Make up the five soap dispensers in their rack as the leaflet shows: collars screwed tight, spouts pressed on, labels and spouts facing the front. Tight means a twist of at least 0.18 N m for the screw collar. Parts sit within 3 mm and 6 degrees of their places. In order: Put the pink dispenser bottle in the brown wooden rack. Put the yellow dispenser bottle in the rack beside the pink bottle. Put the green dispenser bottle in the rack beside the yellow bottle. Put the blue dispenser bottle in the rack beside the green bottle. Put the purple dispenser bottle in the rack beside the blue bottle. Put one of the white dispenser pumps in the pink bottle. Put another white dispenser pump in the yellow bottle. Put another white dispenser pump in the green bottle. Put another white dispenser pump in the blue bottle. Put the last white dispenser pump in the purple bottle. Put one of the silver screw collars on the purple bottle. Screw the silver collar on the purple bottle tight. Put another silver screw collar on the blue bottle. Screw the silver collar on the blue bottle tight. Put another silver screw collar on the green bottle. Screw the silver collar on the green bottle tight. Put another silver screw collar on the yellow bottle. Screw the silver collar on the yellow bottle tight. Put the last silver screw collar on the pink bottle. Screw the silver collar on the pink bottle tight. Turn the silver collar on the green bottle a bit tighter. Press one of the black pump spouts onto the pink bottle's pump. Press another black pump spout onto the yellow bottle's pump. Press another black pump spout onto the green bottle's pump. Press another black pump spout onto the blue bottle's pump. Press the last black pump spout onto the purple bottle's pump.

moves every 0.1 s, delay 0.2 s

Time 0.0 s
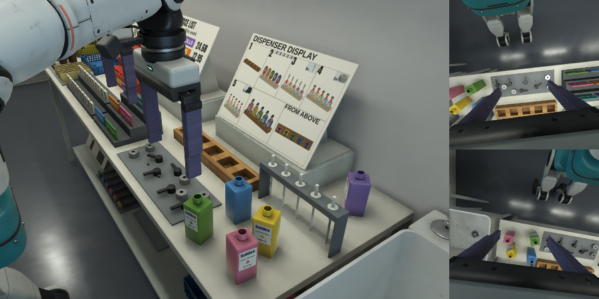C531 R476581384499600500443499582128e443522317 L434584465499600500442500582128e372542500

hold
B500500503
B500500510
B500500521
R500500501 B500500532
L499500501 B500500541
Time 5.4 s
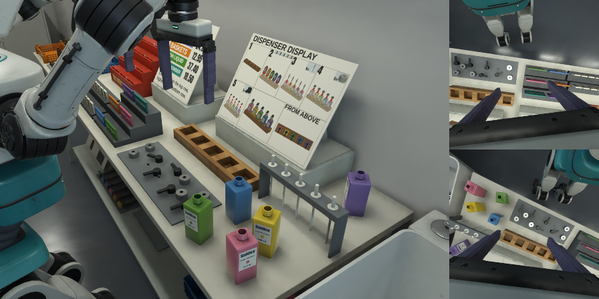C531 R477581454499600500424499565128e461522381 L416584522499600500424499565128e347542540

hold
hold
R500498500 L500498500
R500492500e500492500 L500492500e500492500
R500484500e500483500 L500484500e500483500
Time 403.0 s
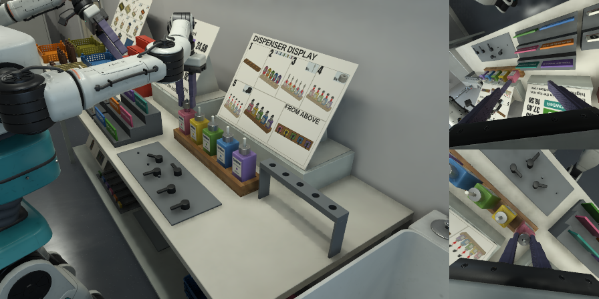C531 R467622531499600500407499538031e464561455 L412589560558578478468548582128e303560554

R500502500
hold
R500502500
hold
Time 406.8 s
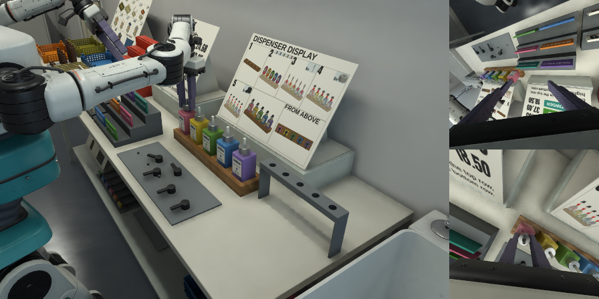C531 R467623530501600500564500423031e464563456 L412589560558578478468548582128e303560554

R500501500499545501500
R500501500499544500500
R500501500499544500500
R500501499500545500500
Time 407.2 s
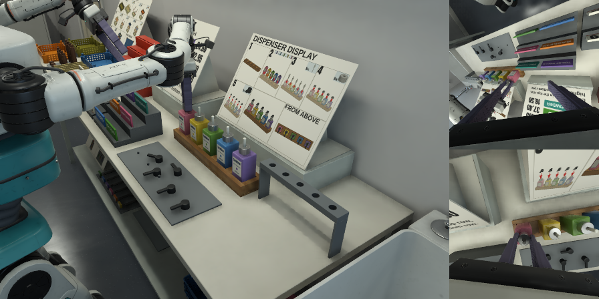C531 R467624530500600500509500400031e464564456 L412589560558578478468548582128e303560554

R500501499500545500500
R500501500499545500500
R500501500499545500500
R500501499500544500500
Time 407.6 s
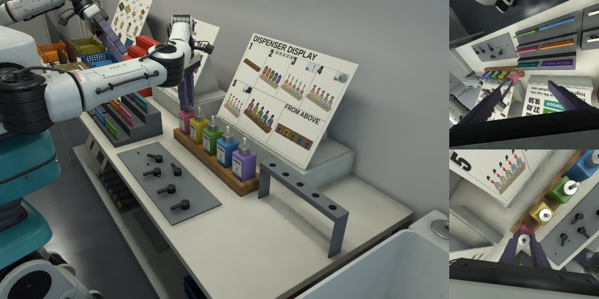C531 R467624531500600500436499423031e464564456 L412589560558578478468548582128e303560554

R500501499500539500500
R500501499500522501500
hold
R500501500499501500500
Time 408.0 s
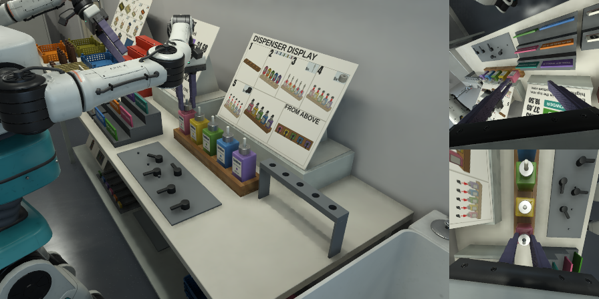C531 R467624531499600500406499465031e465564455 L412589560558578478468548582128e303560554

hold
hold
R500501499500499500514
R500501499500499500510
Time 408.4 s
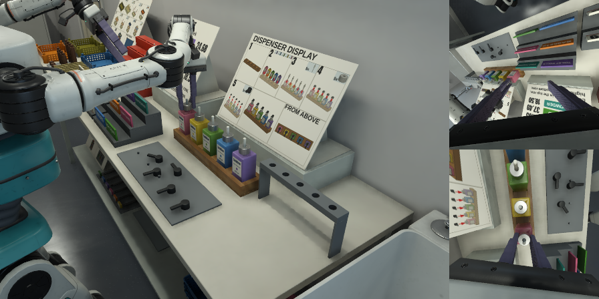C531 R467624531499600500406499467031e464564456 L412589560558578478468548582128e303560554

R500501500
hold
R500500500500493500500
R500499500500474500500
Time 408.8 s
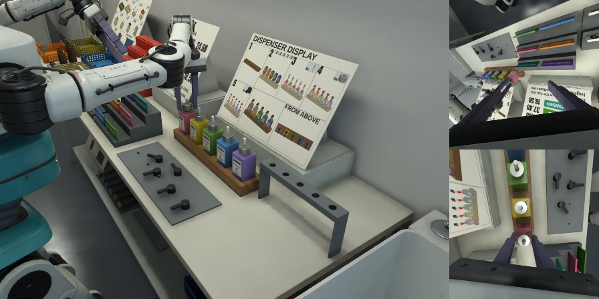C531 R467624531499600500406499466045e464565456 L412589560558578478468548582128e303560554

R500499501500457500500
R500500501500450500500
R500500500500449500500
R500500500501449500500
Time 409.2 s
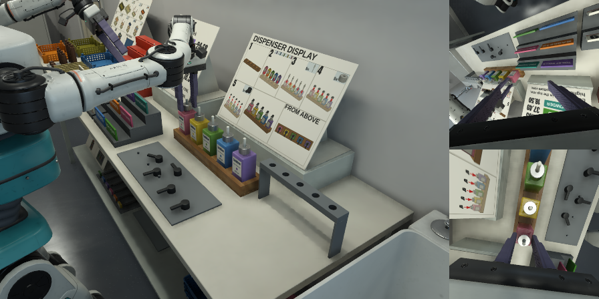C531 R467624531499600499431499428041e464564456 L412589560558578478468548582128e303560554

R500500500501449500500
R500500500500449499500
R500499500500449499500
R500499500500449500500
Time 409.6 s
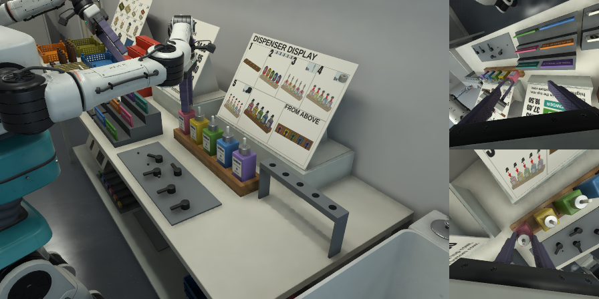C531 R467624530500600500502500400041e464563456 L412589560558578478468548582128e303560554

R500500500500449501500
R500500501501449500500
R500500501501449500500
R500500500500449500500
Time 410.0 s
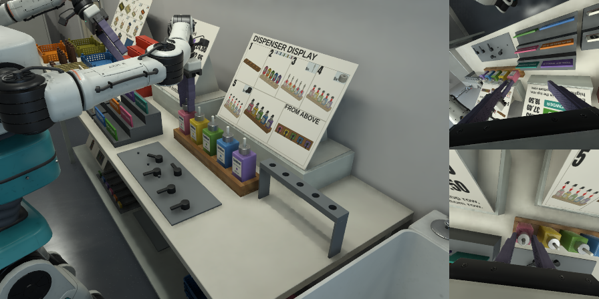C531 R467624530500600500573500431041e464563456 L412589560558578478468548582128e303560554

R500500500500449500500
R500500500500449500500
R500500500501449500500
R500500500501449500500
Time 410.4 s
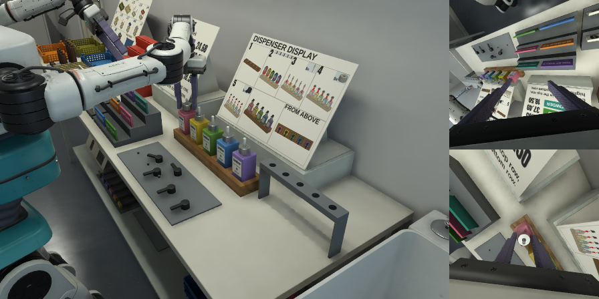C531 R467624530500600500600500503041e464562456 L412589560558578478468548582128e303560554

R500500500500449500500
R500500500500449500500
R500500500500449500500
R500501500500449500500
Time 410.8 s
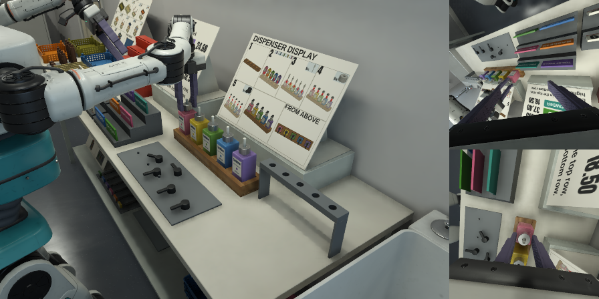C531 R468624531499600501568500573041e464562456 L412589560558578478468548582128e303560554

R499501500500449500500
R500500500500450500500
R500500500500450500500
R500500499500449500500
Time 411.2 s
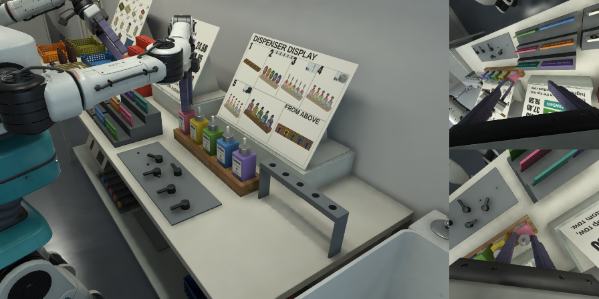C531 R467624531499600501496499600041e464562456 L412589560558578478468548582128e303560554

R500500499501449500500
R501500500501449500500
R500500500500453499500
R500499500500466499500
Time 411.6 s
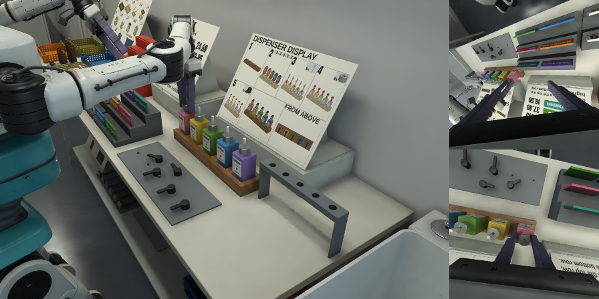C531 R467624531498600501427498568041e465562455 L412589560558578478468548582128e303560554

R500499500500479500500
R500500500500491500500
R500500500
hold
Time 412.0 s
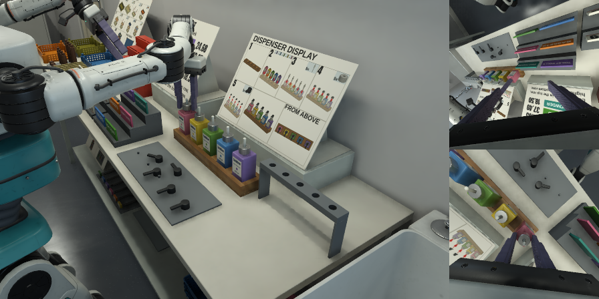C531 R467624531499600500404499529041e464562455 L412589560558578478468548582128e303560554

R500500500500500500460
hold
hold
hold
hold
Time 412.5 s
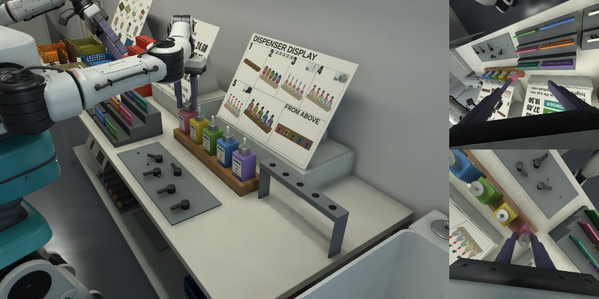C531 R467624531499600500404499528031e464562455 L412589560558578478468548582128e303560554

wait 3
R500500500500506500500
R500501500500523500500
R500501500500539500500
R500502499500545500500
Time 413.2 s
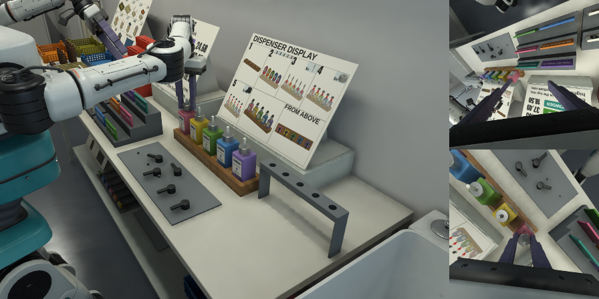C531 R467624531499600500407499537031e464562455 L412589560558578478468548582128e303560554

R501502499500545501500
R501502500499545501500
R500502500499546500500
R500501500499546500500
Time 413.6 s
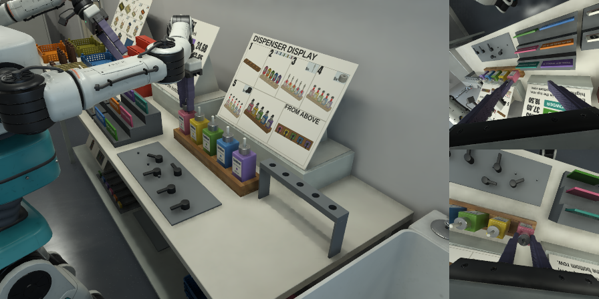C531 R467624531499600501450498587031e464562456 L412589560558578478468548582128e303560554

R501501499500545500500
R500502499500545500500
R500502499500546500500
R501501500499546501500
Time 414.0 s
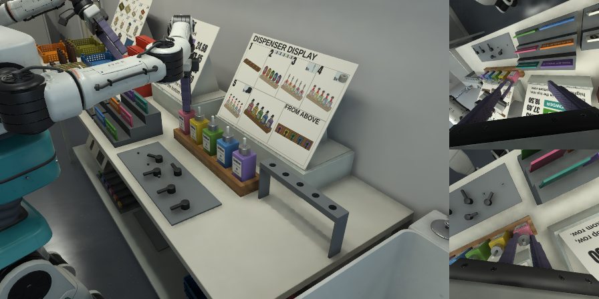C531 R468624531500600501518499598031e464562455 L412589560558578478468548582128e303560554

R501501500499546501500
R500502499499545500500
R500502499500545500500
R500501499500546500500
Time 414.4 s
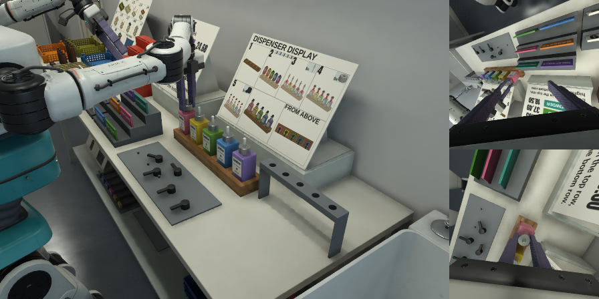C531 R468624531500600501583500556031e464562456 L412589560558578478468548582128e303560554

R500501500499546500500
R500502500499545500500
R500501499500545500500
R500501499500545500500
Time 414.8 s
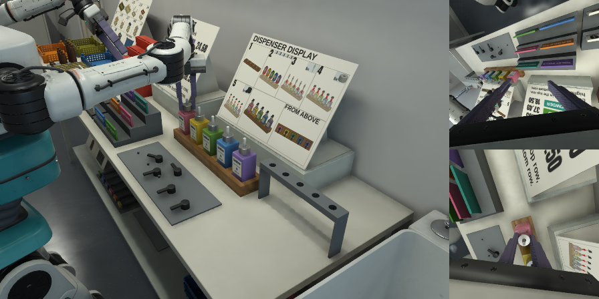C531 R467624530500600501599500489031e464562456 L412589560558578478468548582128e303560554

R500501499500545501500
R500501500499546501500
R500501500499546500500
R500501500499545500500
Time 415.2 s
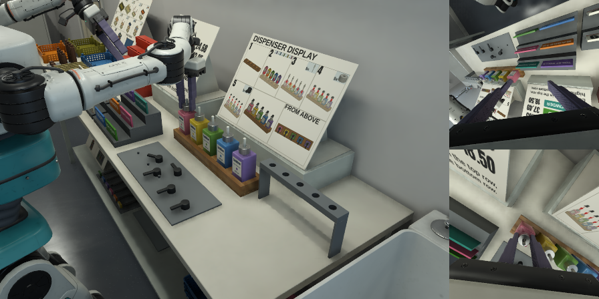C531 R467624530500600501575500434031e464562456 L412589560558578478468548582128e303560554

R500501499500545500500
R500501499500546500500
R500501500500546500500
R500501500499545500500
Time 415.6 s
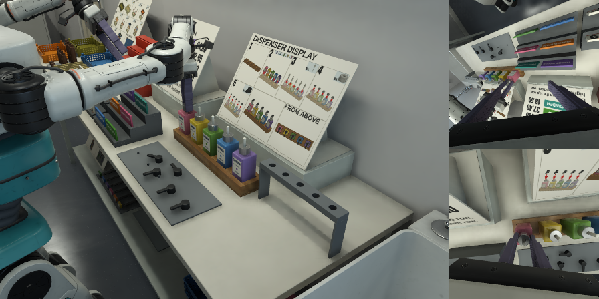C531 R467624530500600500514500401031e464563455 L412589560558578478468548582128e303560554

R500501500499545500500
R500501500500546500500
R500501500500546500500
R500501500500545500500
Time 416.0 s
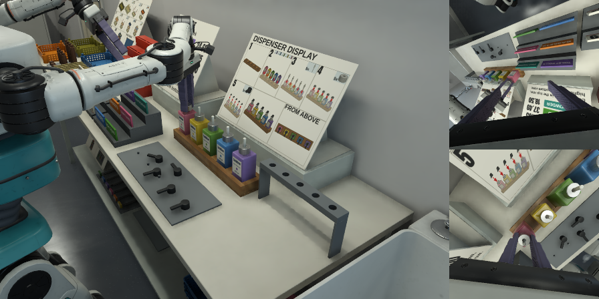C531 R467624531500600499447499415031e464563456 L412589560558578478468548582128e303560554

R500501500500542500500
R500501500500526500500
hold
R500501500500501500500
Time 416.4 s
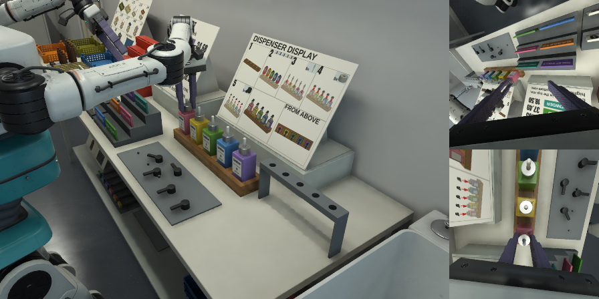C531 R467625531500600500407499464031e464563455 L412589560558578478468548582128e303560554

hold
R500501500500500500515
R500501500500500500510
hold
hold
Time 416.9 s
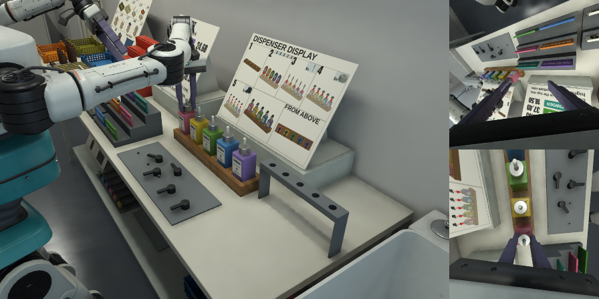C531 R467624531500600500405500467031e464563455 L412589560558578478468548582128e303560554

hold
hold
R501499500500496500500
R501499500500478500500
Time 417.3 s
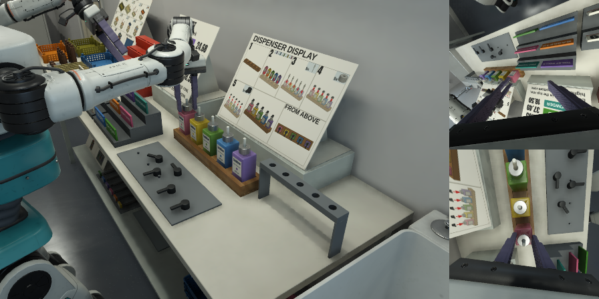C531 R467625531499600500406499467041e464563455 L412589560558578478468548582128e303560554

R500499501500458500500
R500500501500450500500
R500500500500449500500
R500500500501449500500
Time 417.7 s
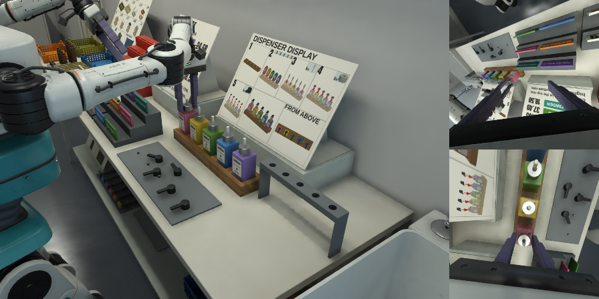C531 R467625531500600499428499430041e464563456 L412589560558578478468548582128e303560554

R500500500501449500500
R500500500500449500500
R500500500500449500500
R500500500500449500500
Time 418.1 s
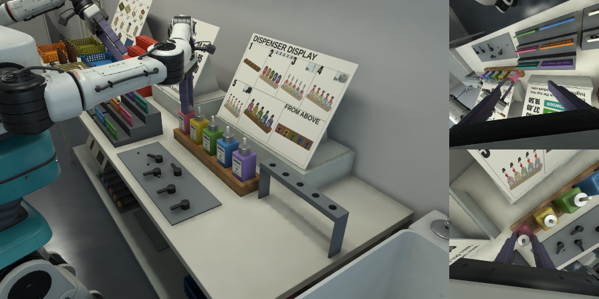C531 R467625530500600500499500400041e464563456 L412589560558578478468548582128e303560554

R500500500500449500500
R500500500501449500500
R500500500501449500500
R500500500500449500500
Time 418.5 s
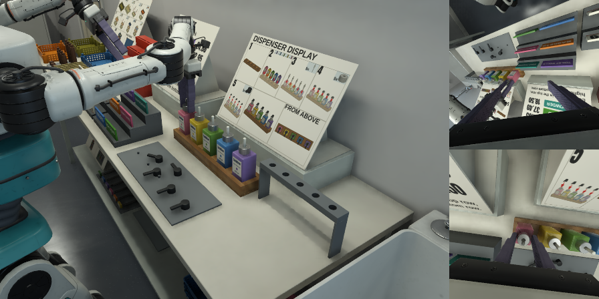C531 R467625530500600500570500429041e464562456 L412589560558578478468548582128e303560554

R500500501500449500500
R500500500501449500500
R500500500501449500500
R500500500500449500500
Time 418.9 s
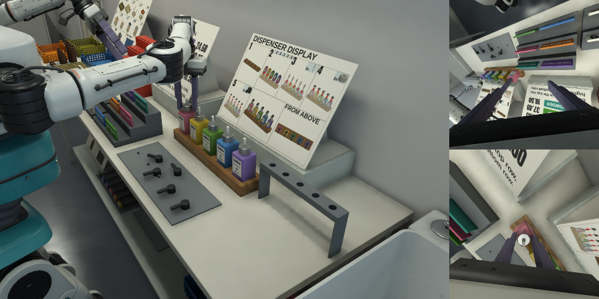C531 R467625530500600501600500499041e464562455 L412589560558578478468548582128e303560554

R499500500500449500500
R499500500500449500500
R500500500500449500500
R500500500501449500500
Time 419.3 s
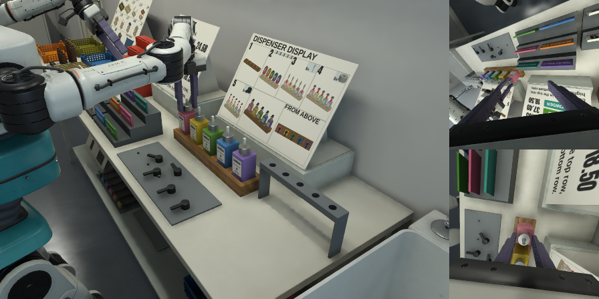C531 R468625531499600501571500571041e464562456 L412589560558578478468548582128e303560554

R500500500501450500500
R500500499500450500500
R500500500500449499500
R500500500500449499500
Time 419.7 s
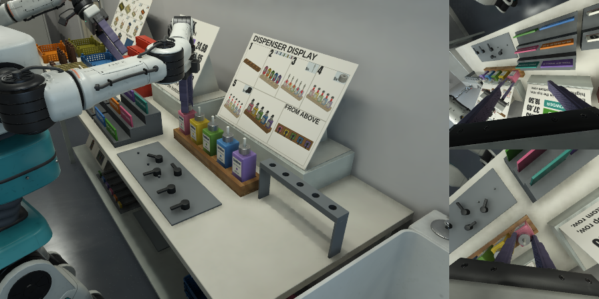C531 R468625531499600501501499600041e464562455 L412589560558578478468548582128e303560554

R501500500500449500500
R500500500500449500500
R500500500500451500500
R500500500500463500500
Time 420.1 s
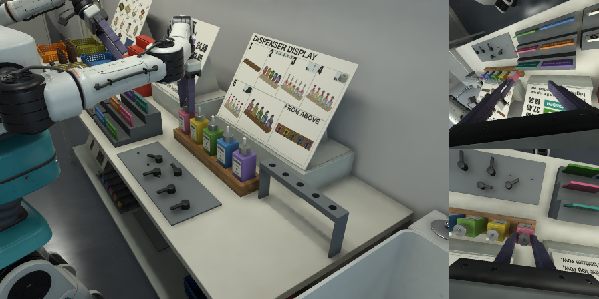C531 R467625531499600500430499571041e464562455 L412589560558578478468548582128e303560554

R500499500500477500500
R500499500500489500500
hold
hold
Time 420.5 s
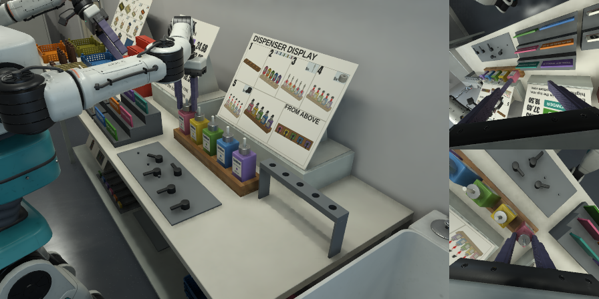C531 R467624531499600500404499529041e464561455 L412589560558578478468548582128e303560554

R500500500500500500460
hold
hold
hold
hold
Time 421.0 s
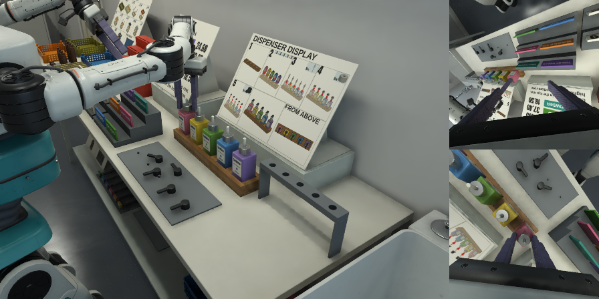C531 R467624531499600500404499528038e464561456 L412589560558578478468548582128e303560554

hold
hold
hold
R500501500500511500500
R500501500500529500500
